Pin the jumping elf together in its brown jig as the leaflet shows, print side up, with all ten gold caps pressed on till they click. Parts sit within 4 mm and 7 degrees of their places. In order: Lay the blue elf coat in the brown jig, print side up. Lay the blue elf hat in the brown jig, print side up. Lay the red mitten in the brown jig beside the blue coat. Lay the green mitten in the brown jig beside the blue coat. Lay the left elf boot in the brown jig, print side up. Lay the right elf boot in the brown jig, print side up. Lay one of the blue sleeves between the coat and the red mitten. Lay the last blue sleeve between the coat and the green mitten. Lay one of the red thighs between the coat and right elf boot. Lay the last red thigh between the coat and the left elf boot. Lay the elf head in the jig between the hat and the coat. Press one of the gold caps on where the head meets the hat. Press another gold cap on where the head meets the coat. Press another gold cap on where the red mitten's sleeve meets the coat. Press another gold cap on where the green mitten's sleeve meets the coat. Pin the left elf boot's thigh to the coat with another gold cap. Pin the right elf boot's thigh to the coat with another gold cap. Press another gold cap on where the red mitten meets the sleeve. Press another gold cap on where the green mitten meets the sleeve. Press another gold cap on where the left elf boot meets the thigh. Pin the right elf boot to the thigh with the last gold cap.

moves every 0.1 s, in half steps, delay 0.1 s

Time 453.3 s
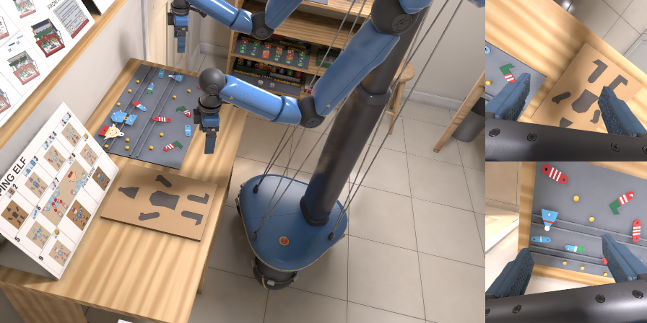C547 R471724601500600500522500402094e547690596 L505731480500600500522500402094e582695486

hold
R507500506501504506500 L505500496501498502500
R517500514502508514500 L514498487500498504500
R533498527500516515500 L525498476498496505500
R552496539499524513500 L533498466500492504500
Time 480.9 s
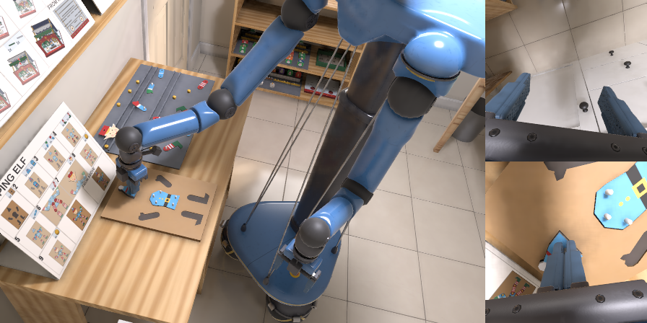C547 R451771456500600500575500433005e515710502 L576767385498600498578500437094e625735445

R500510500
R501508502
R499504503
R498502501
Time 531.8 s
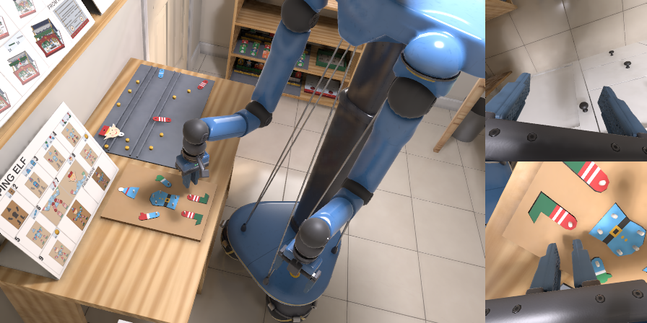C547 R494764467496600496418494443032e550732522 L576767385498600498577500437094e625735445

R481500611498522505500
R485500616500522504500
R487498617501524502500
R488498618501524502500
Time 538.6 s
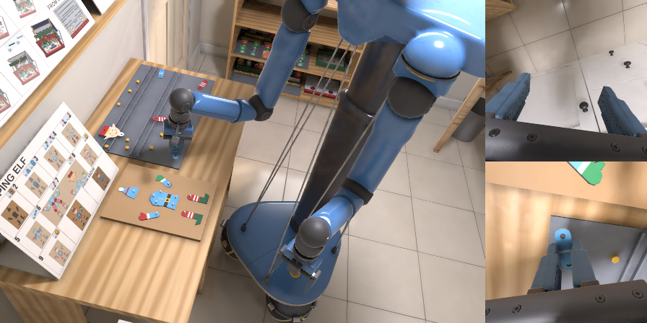C547 R479764490494600498401494485019e546732527 L576767385498600498578500437094e625735445

R483498396501498493500
R482498392502498495500
R482498392
R480498393499500498500
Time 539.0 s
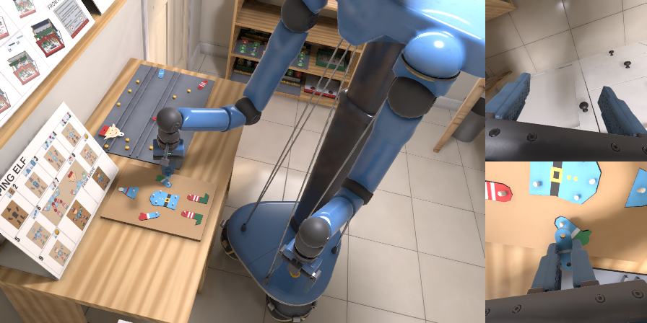C547 R475764467499600501401499484019e535725513 L576767385498600498578500437094e625735445

R481502401
R482508414498498501500
R485514435498498501500
R490516456
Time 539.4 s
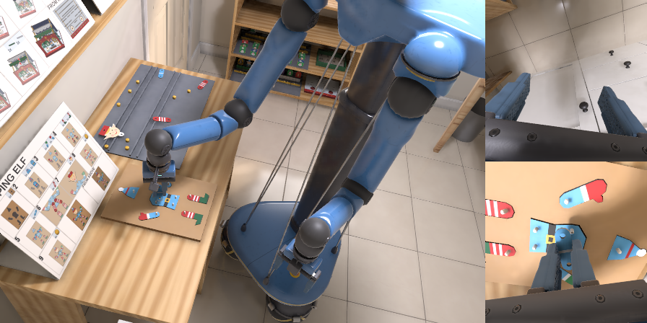C547 R471766446500600501401500483019e528717500 L576767385498600498578500437094e625735445

R495518474
R496516486
R498510496
hold
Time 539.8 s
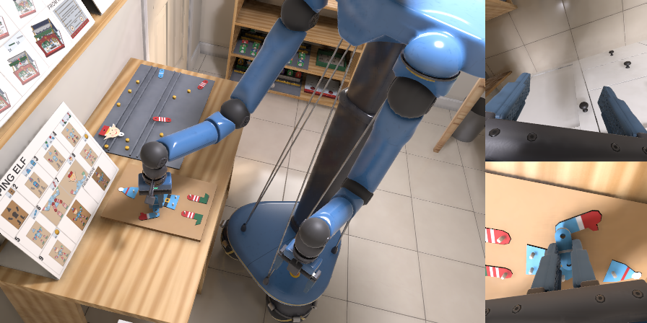C547 R470769441500600500401500483019e526715498 L576767385498600498577500437094e625735445

R500500500
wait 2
R501502502
R503506501
R503510501
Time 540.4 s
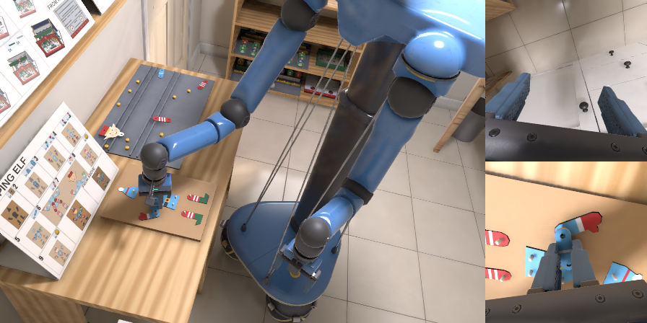C547 R470770441500600500401500483019e527715498 L576767385498600498578500437094e625735445

R503512501
R503512501
R501516502
R500512500
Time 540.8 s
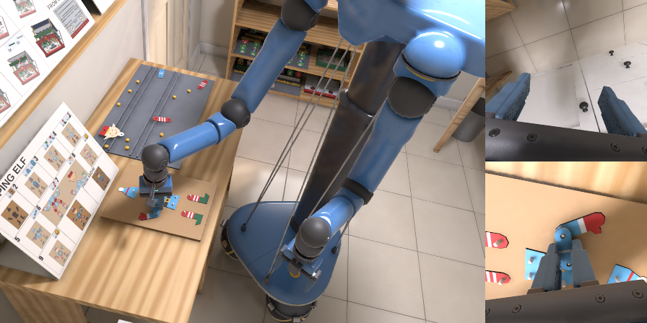C547 R471773441500600500401500483019e527716498 L576767386498600498578500437094e625735445

R500506500
hold
hold
R501502502500500500515
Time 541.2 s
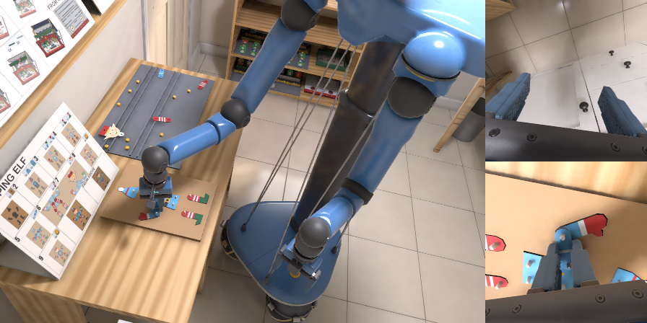C547 R471774441499600500401500483019e527715498 L576767385498600498578500437094e625735445

R501502502499500498514
hold
hold
R500500500
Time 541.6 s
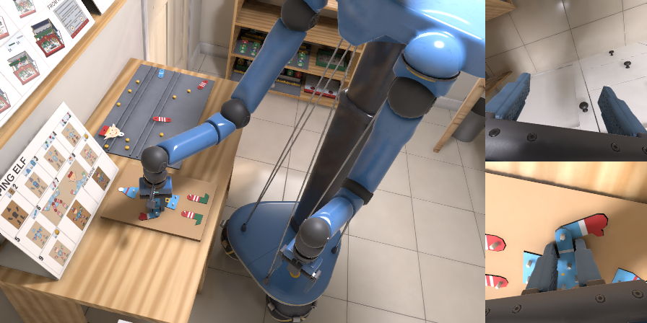C547 R471774441500600500401500483033e527716498 L576767385498600498578500437094e625735445

hold
R500498500
R500492500
R500486500
R501478502
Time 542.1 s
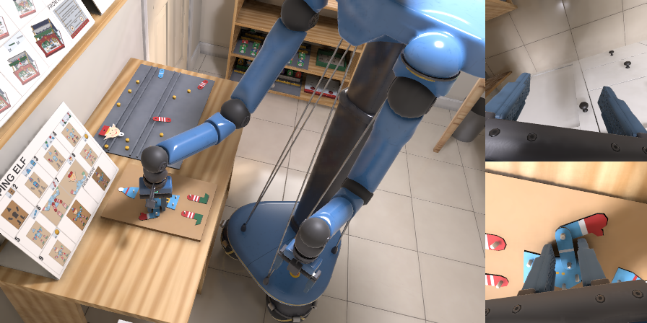C547 R471773441500600500401500483033e527716498 L576767385498600498577500437094e625735445

R503472501
R502468499
R499474498
R499486498
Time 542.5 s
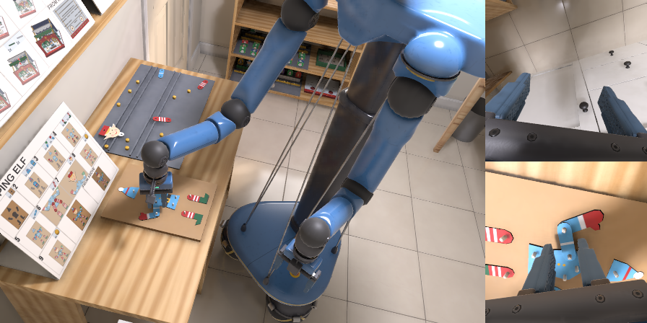C547 R471767441500600499401500483033e527715498 L576767385498600498578500437094e625735445

hold
hold
R498496516500500500494
R495494535
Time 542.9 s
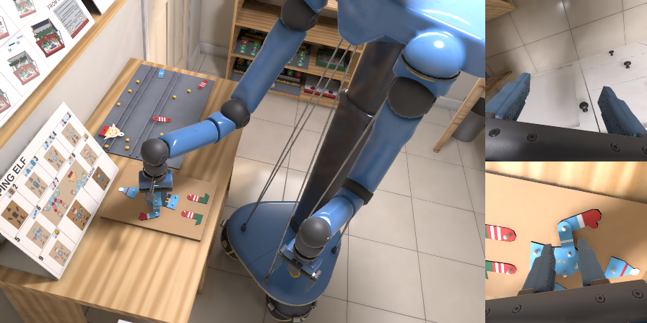C547 R471766441500600500401500483033e527716499 L576767385498600498578500437094e625735445

R493494555500502500500
R492494573500502500504
R489496594
R487498610502502499500
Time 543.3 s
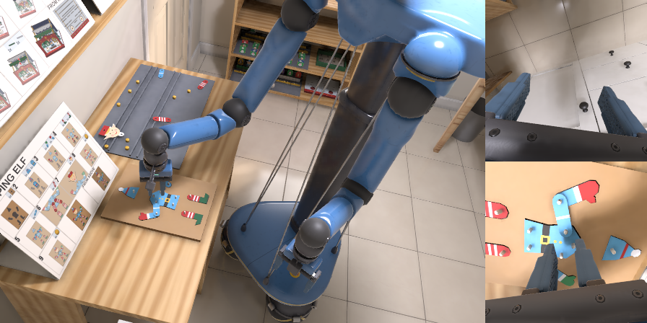C547 R469764455500600499401500484027e529722508 L576767385498600498577500437094e625735445

R489500616502504499500
R489502616502504499500
R488500612501504502500
R486498609501504502500
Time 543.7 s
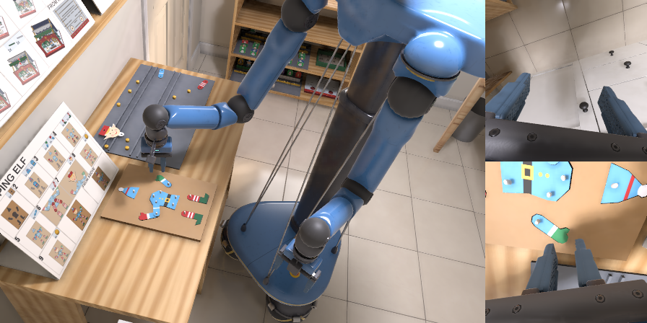C547 R466764480500600500401500486027e534727521 L576767385498600498578500437094e625735445

R484496609501504502500
R485496611500504504500
R486500613
R488502612502502504500
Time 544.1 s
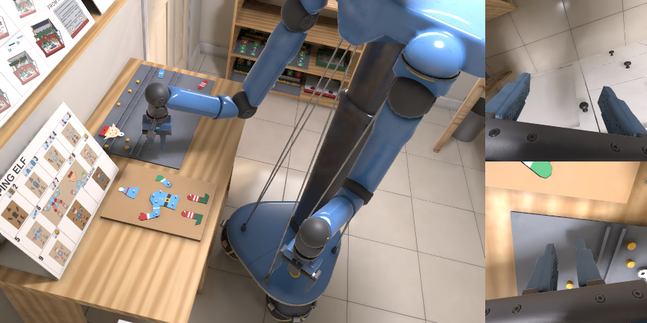C547 R463764505498600499401497489027e537730530 L576767385498600498577500437094e625735445

R488500614503504501500
R488496614
R488496614503504501500
R488498614503504501500
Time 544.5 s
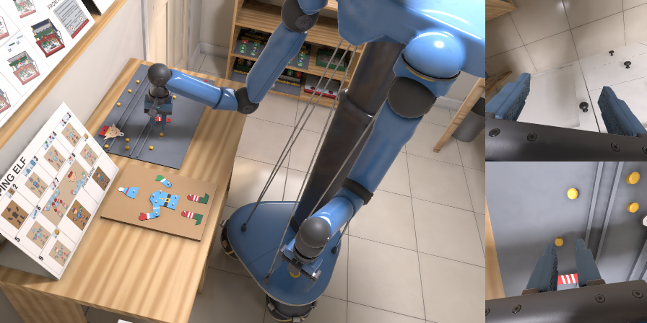C547 R460764530497600499400497491027e537730537 L576767385498600498578500437094e625735445

R489500616501502497500
R489502616500502496500
R488504614503504497500
R491504611503504497500
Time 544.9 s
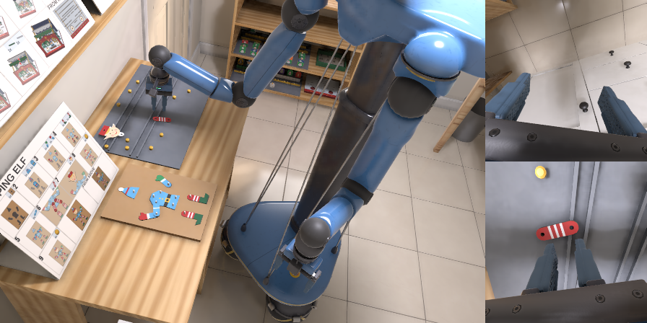C547 R458764556499600499400499494027e533729545 L576767385498600498578500437094e625735445

R491502611501504497500
R489502611
R486502613500504500500
R485500616
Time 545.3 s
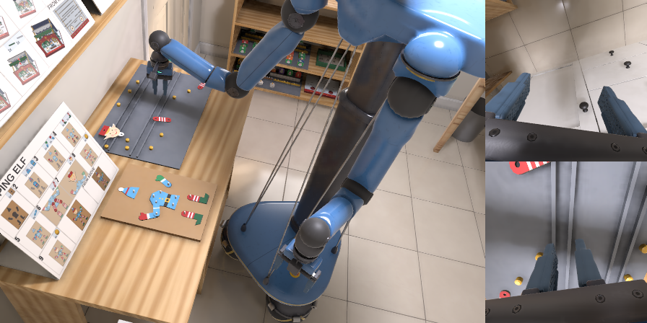C547 R455765580500600499400500496027e527724555 L576767385498600498578500437094e625735445

R487500615503504501500
R489502611
R489506601
R491510585500502500500
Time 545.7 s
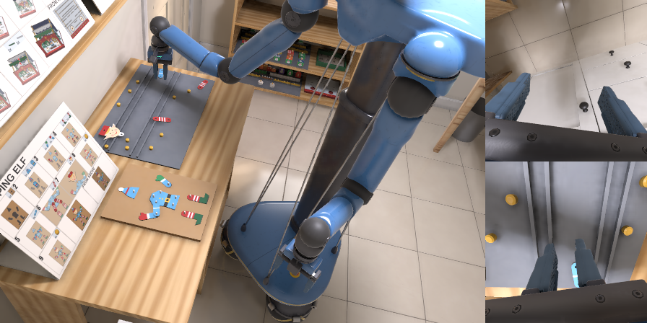C547 R453765606500600500400500499027e520717567 L576767386498600498577500437094e625735445

R491514560
R493516538503502501500
R495516519
R497512508
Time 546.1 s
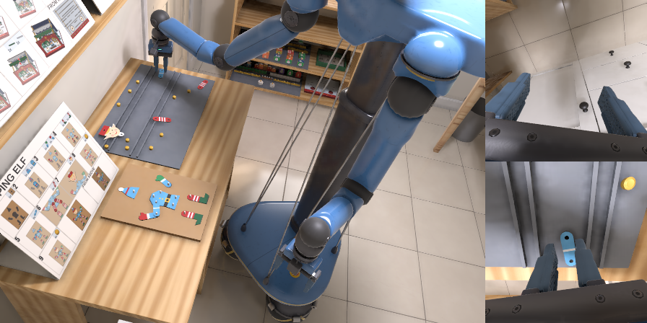C547 R451769618500600500400500500027e517712573 L576767386498600498578500437094e625735445

R499506503
hold
hold
hold
R501510497
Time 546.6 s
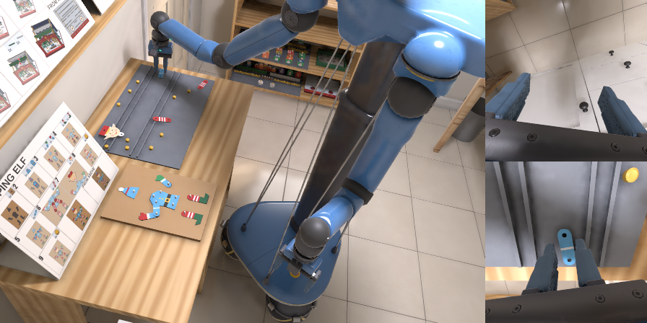C547 R451770618500600500400500500027e516712573 L576767385498600498577500437094e625735445

R501518497
R501522497
R500520500
R500514500
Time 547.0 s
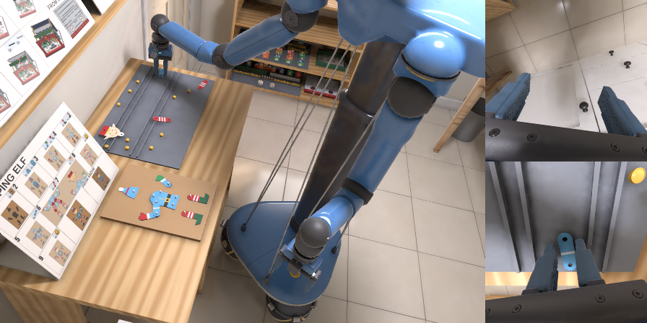C547 R451774618500600500400500500027e517712573 L576767385498600498578500437094e625735445

R500508500
hold
hold
R500500500500500500482
